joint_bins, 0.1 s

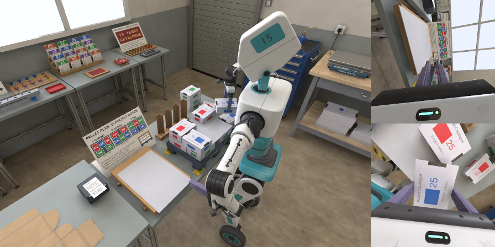R joints 110 63 -103 139 -81 87 43, 300 -227 265, 0 -1 -100, 53 -85 1, 111. L joints -45 92 -58 115 80 88 -115, 236 402 155, 97 -19 -18, 17 -3 98, 19. Torso joints 385. Base. Camera -64 998 1122, 38 -67 -64, -87 -50 0

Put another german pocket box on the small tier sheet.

133 122 123 127 130 122 145 200 128 128 128 128 128 128 128 38 128 128 128 128
